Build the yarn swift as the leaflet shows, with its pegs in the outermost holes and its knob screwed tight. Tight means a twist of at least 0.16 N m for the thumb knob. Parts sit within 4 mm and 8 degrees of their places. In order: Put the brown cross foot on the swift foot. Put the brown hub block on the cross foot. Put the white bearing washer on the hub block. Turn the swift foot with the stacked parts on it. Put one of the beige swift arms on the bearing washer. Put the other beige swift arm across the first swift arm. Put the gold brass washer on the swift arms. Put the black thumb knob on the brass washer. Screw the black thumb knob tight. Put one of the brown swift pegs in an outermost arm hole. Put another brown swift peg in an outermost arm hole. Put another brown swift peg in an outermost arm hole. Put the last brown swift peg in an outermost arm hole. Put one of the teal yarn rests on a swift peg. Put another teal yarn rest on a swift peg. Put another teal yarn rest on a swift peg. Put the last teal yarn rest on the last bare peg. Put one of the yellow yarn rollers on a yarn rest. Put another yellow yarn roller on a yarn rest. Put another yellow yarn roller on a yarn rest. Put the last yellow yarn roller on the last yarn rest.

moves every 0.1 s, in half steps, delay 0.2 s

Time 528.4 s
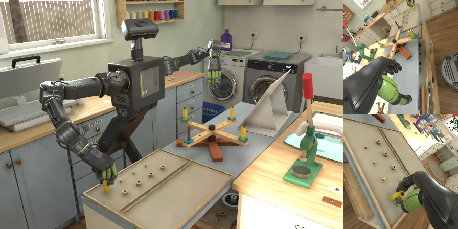C521 R437652478500600500599500488013t516533624i524561625m506562625r490540565l479539559e376587541 L554613668500600501512499599072t515497624i521410625m504410626r488409621l472407608e536593756

Rt499503499i499499500m500497499r500500497
Rr500500497l500500498
Rr500501498l500501498
Ri500499500
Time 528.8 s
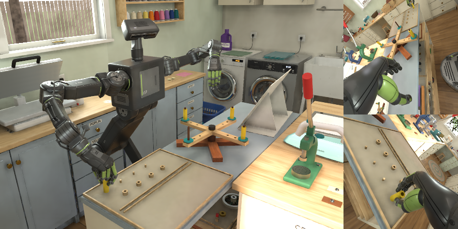C521 R437652478500600500599500488013t515533624i523561625m506562625r490540561l479540555e376587541 L554613668500600501512499599072t515497624i521410625m504410626r488409621l472407608e536593756

R500496502
R500492502
R498488502
R498486502
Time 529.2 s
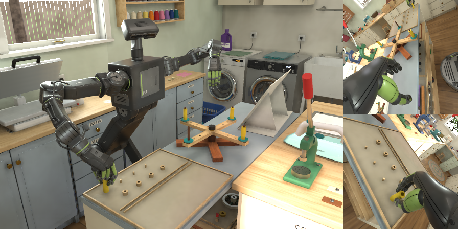C521 R437651479500600500599500488013t515533624i523560625m506562625r490541559l479541553e376587541 L554613668500600501512499599072t515497624i521410625m504410626r488409621l472407608e536593756

R500482502
R502478502
R500476500
R500470500
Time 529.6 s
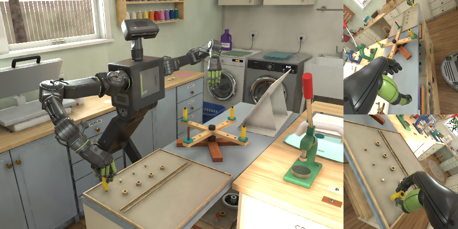C521 R437648479500600500599500488013t515533624i523560625m506562625r490541559l479541553e375587541 L554613668500600501512499599072t515497624i521410625m504410626r488409621l472407608e536593756

R500462500
R500456502
R502448502
R504434501
